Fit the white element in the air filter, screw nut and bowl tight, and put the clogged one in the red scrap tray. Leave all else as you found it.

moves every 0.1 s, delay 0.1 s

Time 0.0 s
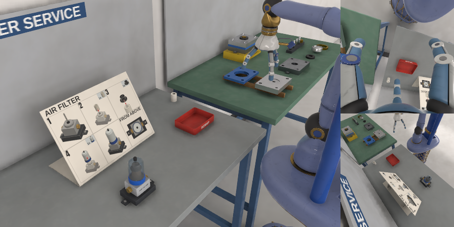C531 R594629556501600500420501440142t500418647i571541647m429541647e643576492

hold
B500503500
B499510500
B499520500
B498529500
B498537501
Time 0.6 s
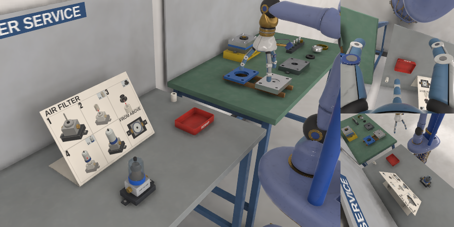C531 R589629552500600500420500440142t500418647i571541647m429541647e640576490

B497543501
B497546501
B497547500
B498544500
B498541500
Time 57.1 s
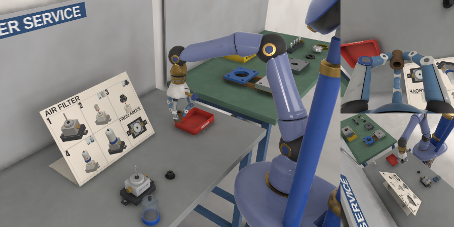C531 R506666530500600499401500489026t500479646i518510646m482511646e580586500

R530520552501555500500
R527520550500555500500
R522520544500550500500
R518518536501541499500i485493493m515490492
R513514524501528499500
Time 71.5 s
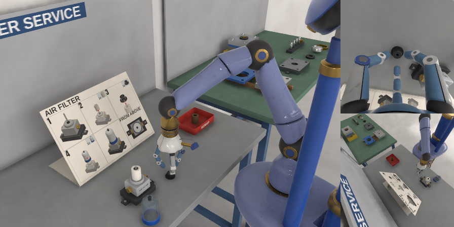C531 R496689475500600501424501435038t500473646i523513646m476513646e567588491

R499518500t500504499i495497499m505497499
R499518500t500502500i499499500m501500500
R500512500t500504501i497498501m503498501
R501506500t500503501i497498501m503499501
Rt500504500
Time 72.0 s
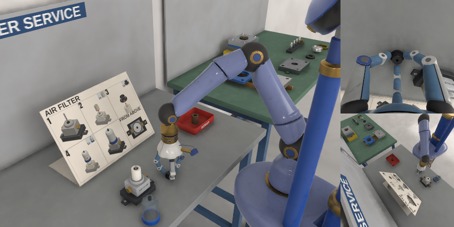C531 R496696475500600501424501435033t500476646i521512646m478512646e564590492

Rt500506500i495497500m505497500
Rt500506500i495497500m505497500
R500500500t500505500i495497500
Rt500502499i498499499m502499499
Rt500507496i491495495m509495495
Rt500513493i484491490m516491490
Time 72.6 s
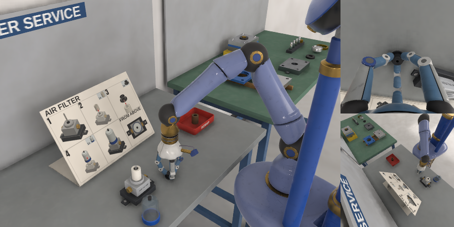C531 R496696475500600501424501435021t500483647i516509648m483510647e563590492

R500499500t500515492i481489488m519489488
R500492500m519489489
R500483499500496500500
R497475497500478500500i482491489
R494469495500457500500
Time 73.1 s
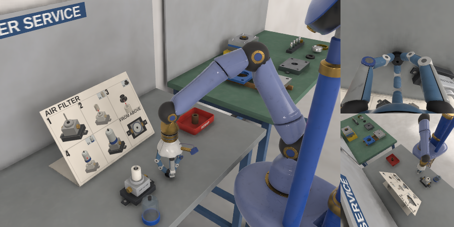C531 R496693475500600501425500434018t500484646i515507646m485509646e565589492

R489466492500446499500
R484465489500444499500
R479466486500443500500e485512513
R476468484500443500500
R474472482500443500500
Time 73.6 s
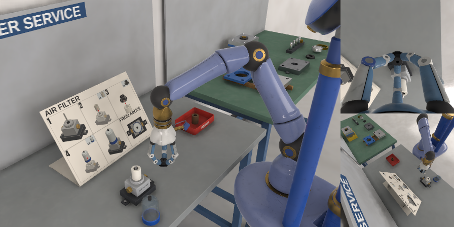C531 R489676471500600501505501400018t500484646i515507646m485509646e564591496

R474476481500444500500i481492490m518488489
R474480481500444500500
R475485482500444500500
R476490483500444501500
R479493485500443501500
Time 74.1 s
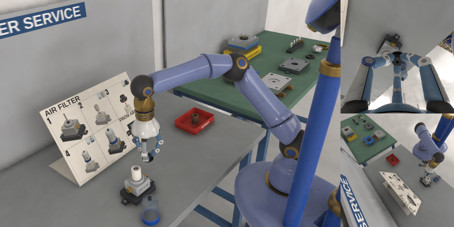C531 R476663462500600500587500451018t500484646i514508646m484509646e549602496

R483496488500443501500
R487499490500448501500e483518494
R493502494500467501500e489512498
R497503497501487500500
R499502499
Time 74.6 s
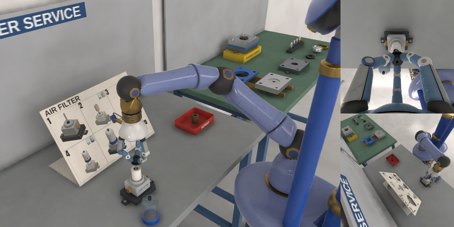C531 R468662456499600499593501538018t500484646i514508646m484509646e539611493

R499502499
hold
hold
hold
R499502501
R497504501
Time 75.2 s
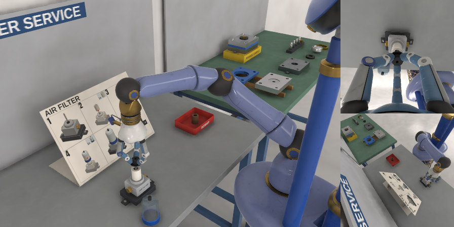C531 R467663455500600500592500540018t500484646i514508646m484509646e539612492

R497504501
R499503500
R501502500
Ri482493490
hold
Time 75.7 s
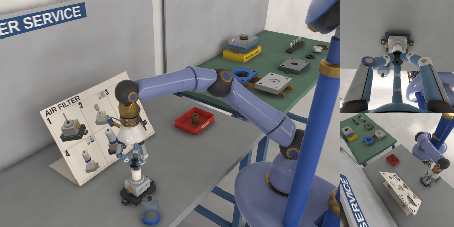C531 R466665456500600500592500540018t500484646i514508646m484509646e538613492

hold
R500501500
R501503500
R501507500
R501509500
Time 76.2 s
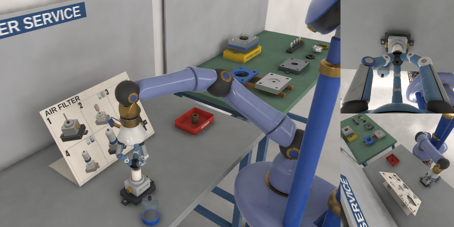C531 R466665456499600500592500540018t500484646i514508646m484509646e538613493

hold
R500502500
hold
hold
R500501500500524500500
R500500500500547500500
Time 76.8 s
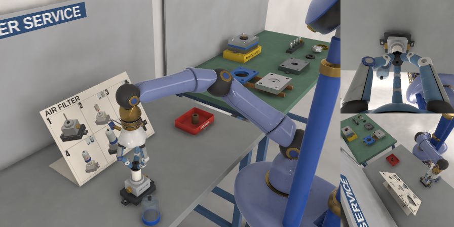C531 R467668456500600500592500540018t500484646i514508646m484509646e538613493

R500500500500559501500
R499500499500559501500e504492494
R500500499500560500500
R499500499499559500500
R499501499500559500500t500513494i480493490m519487489
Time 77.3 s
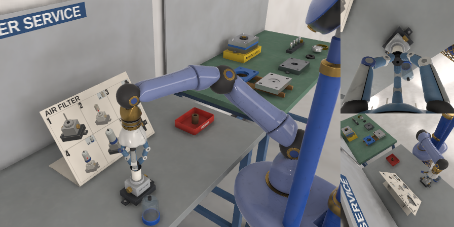C531 R467668456499600501585501447018t500485645i515508646m485510646e540609490

R499500499500559500500
R499500499500559500500
R499501499500559500500e503494492
R499501499500560500500i478495489m517487489
R499501499500560500500
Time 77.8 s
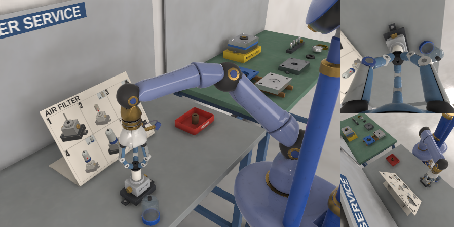C531 R468668456500600501494501400018t500484646i516507646m486510646e543604486

R499501499500560500500
R499501499500559501500
R499501500500559501500
R498501500500560500500
R498501501500559500500e501499492
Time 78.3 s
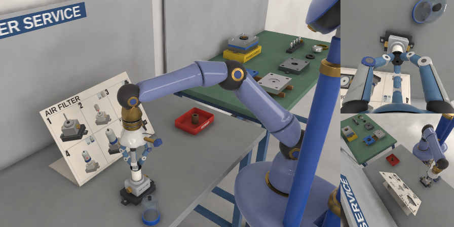C531 R468668455500600500410500457018t500484646i515508646m485509646e545600480

R498501501500559500500
R499501501500560500500
R499501501500559500500
R499501501500559500500
R499501501500560500500
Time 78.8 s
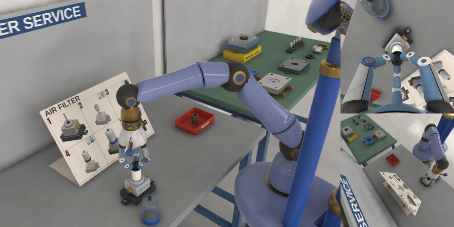C531 R468668454501600499419501559018t500484646i514508646m484509646e546599475

R500500501500560500500
R500500501501559500500i481495490
R501501501501559500500
R501501501500559500500
R501500501500560500500
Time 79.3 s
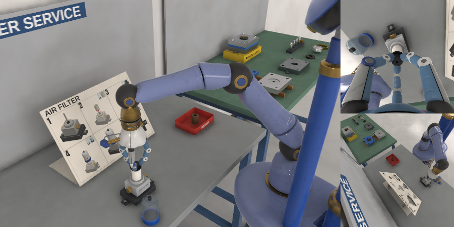C531 R467668455500600499513501599018t500484646i514508646m484509646e547598470

R502501500500559500500e502497493
R502501500501559500500
R502501499500556500500t500510495i486495493m514491492
R501500499500536500500t500504499i495499498m505497498
Rt500499500i500501500m499500500
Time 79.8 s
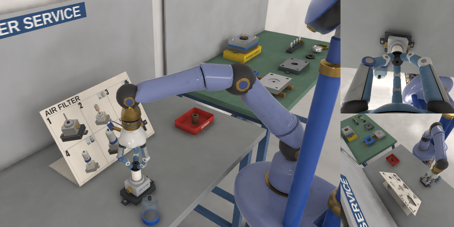C531 R467668456499600500593501538018t500484646i514508646m484509646e548597465

Rt500499500i501501500m499500500
R501501499t500498500i501501500m498500500
Rt500498500i501502500m498501500
Rt500495500i503503500m496502500
Rt500495500i504504500m497502500
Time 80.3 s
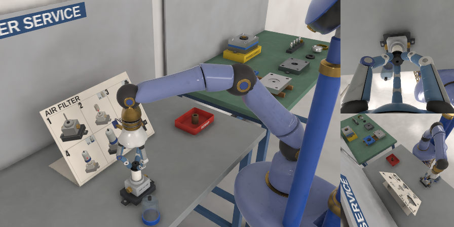C531 R467668455499600500596501527023t500481647i517509646m482510646e548597465

R500500500500496500500i504504500
R500500501500476500500
R500500501500454500500i501500500
R500500500500443500500
R500500500500441500500
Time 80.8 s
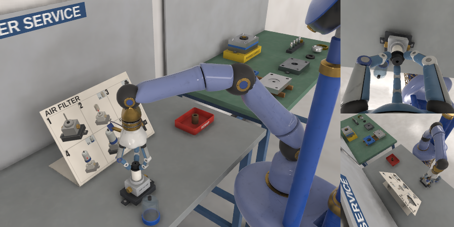C531 R467668455499600500582501557033t500476647i521513646m479512646e548597466

R500500500500441500500
R500499500500441500500
R500499500500440500500
R501499500500440500500e498502513
R501499500500440500500
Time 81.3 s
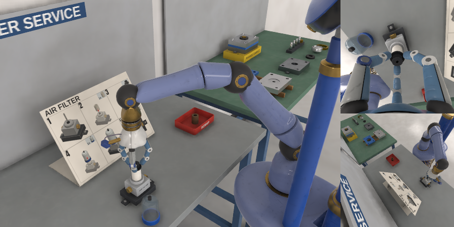C531 R467668455500600499490500599032t500476647i521512646m479512646e547598471

R501499501500440500500
R500500500500440500500
R500500500500441500500
R500499500500441500500
R500499500500441499500
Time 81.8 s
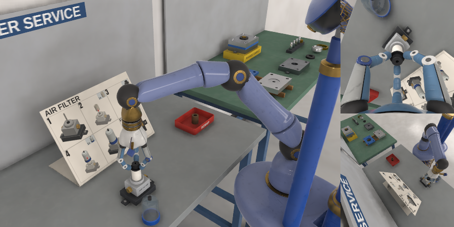C531 R468668455500600500407500538032t500476647i521512646m479512646e546599476

R500500500500440499500
R500501500500440500500
R500500500500440500500e496506512
R500499500500441500500
R500500501500441500500
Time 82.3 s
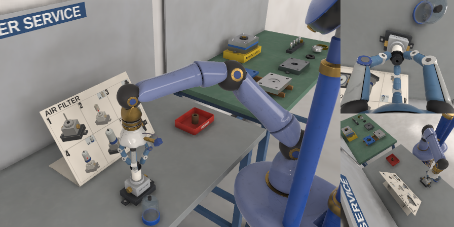C531 R468668455500600500423501436032t500476647i521512646m479512646e544601482

R501500500500440500500
R500500500500441500500
R500499500500441500500e495510511
R500500500500441500500
R500500500500441500500
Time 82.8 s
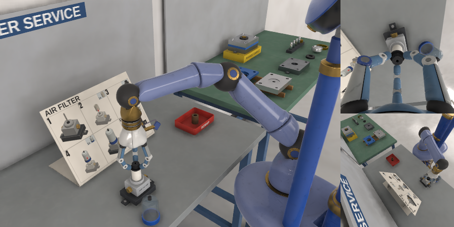C531 R468668456500600500520500402032t500476647i521512646m479512646e542605487

R500500500501440500500
R500500500500440500500
R500500500500441500500
R500500500500441500500e495511510
R501499500500440500500
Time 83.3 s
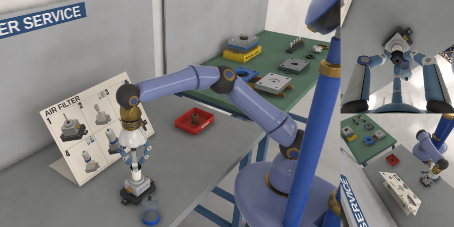C531 R467668456500600500596501471032t500476647i521512646m479512646e540610491

R501500501500444500500t500503500i498499500m502499500
R501500500500464500500t500505500i496498500m504498500
R500500499500486500500t500505500
Rt500505500i496498500m504498500
Rt500505500i496498500m504498500
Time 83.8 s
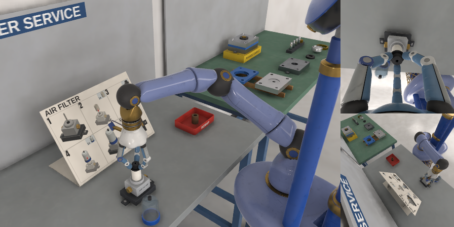C531 R467668455499600500590500544026t500480647i518510646m482510646e538613494

Rt500501500i496498500m504498500
Ri500501500m502499500
Rt500507497i493496497m507496497
Rt500514494i486492492m513492492
R500500501500504500500t500513494
R500500501500524500500
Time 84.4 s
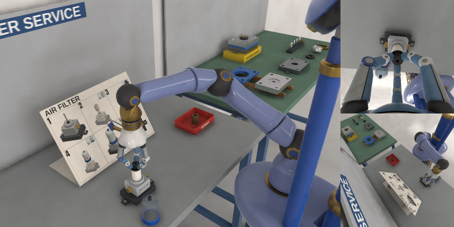C531 R467668455499600500590501544019t500483647i516509646m485508646e538613494

R500499501500546500500
R501499500500558500500t500513494i486492492m514492492
R501499500500560500500t500514493i484490491m516491491e505492494
R501499500500560500500t500515492i482489489m517490489
R501499500500560500500
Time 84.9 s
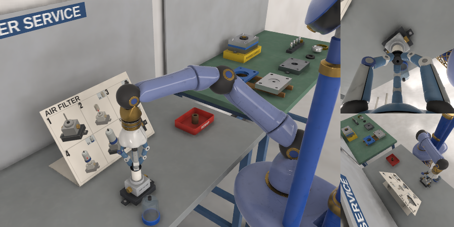C531 R467668456499600500591501460018t500483647i516508646m485508646e540610491

R501500500500560500500m517490490
R501499500500560500500
R501499500500559500500
R501499499500559500500e503494493
R500499499500560500500
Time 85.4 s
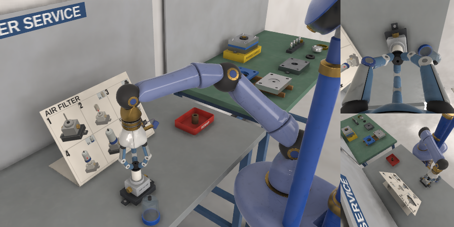C531 R468668456500600501507501400018t500483646i516508646m485508646e543605486

R500499499500559500500
R501499499500560500500
R500499499500560500500
R500499499500559501500
R500499499500559501500
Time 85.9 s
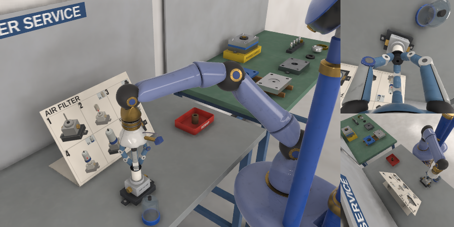C531 R468668455501600501416501446018t500483646i516508646m486508646e544602481

R500499499500560500500i482491490
R500499499500560500500
R500500499500560501500e503496493
R500500500500560501500
R499500500500560500500
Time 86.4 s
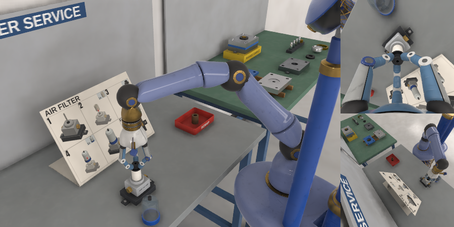C531 R468668455501600500413501549018t500483646i515508646m485508646e546599476

R499500500500559500500
R499500500500560501500
R499500500500560501500
R500500500500559500500
R500500500500559500500
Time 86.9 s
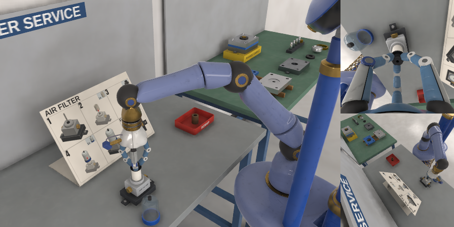C531 R467668455500600499502501600018t500483646i515509646m485508646e547598471

R500500501500560500500
R500500501500560500500
R500500501500559500500
R500500501500556500500t500512495i486493493m513493493
R500499500501535500500t500504499i495497498m505497498
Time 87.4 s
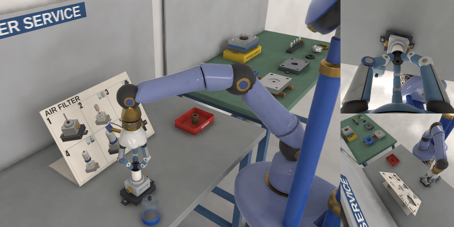C531 R467668455499600499589501546018t500483646i515508646m485508646e548597466

R500499500501513500500t500499500i501500500m499500500
R500500501500502500500t500499500i501501500m499500500
Rt500498499i501501499m499501499
Rt500498499i502501499m498501499
Rt500496500i503502500m497502500
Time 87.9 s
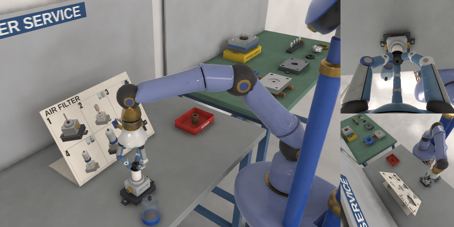C531 R467668455499600500597501526023t500481646i517509646m483509646e548597464

Rt500497500m497502500
R501500500500494500500
R501500500500474500500t500499500
R500499500500453500500t500499500e498501511
R500499500500442500500i501501501m499501501
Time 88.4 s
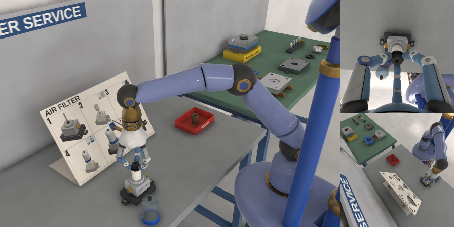C531 R467668455499600500587501549030t500477646i520511646m480511646e548597465

R500500500500441500500
R500500500500440500500
R500500500500441500500
R500499500500440500500
R501499500500440500500
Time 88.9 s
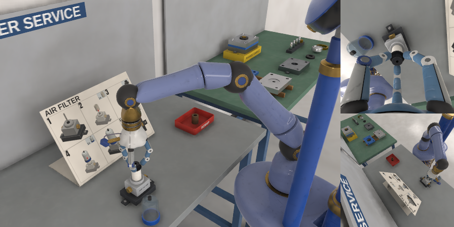C531 R467668455500600499499501600032t500477646i521512647m479512647e547598470

R500499501500441500500
R500500501500441500500
R500500500500441500500
R500500500500440499500e496506513
R500500500500440499500
